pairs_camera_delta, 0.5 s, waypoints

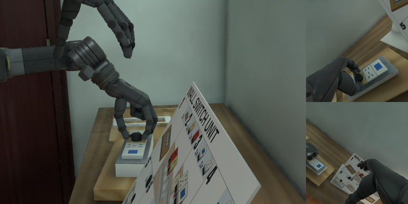R -102 -87 682, 2 97 26, 100 -4 4, 96, tips 15 -12 123, 21 106 124, 4 106 125, -13 107 122, -28 104 102. L -43 77 982, 6 97 24, -100 4 9, 32, tips 14 -24 124, 23 -70 125, 6 -71 126, -10 -42 58, -22 -41 52. Base. Camera 422, -3 -97 -26

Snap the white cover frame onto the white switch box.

R: position x=+0 y=+0 z=+0 | L: position x=+0 y=+0 z=+0 grip=+56 thumb thumb_x=+1 thumb_y=+29 thumb_z=+0 index index_x=+0 index_y=-28 index_z=+0 middle middle_x=+0 middle_y=-27 middle_z=+0 ring ring_x=+0 ring_y=+1 ring_z=+7 little little_x=+0 little_y=+1 little_z=+5 | base forward=+0 left=+0 turn_left=+0.0
